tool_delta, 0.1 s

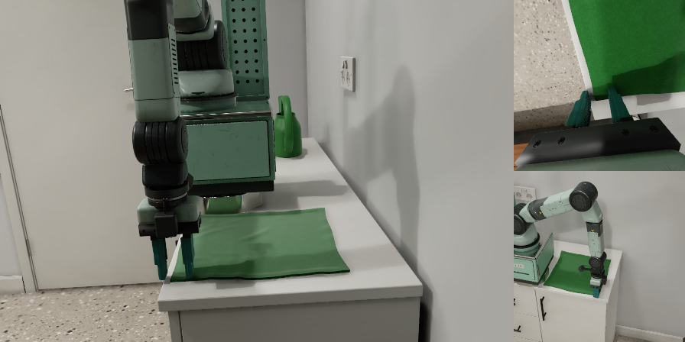R -156 355 686, 0 100 0, 100 0 2, 34. Camera 1174, -1 27 96, 100 5 0

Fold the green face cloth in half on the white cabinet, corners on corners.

R499500504500500500500
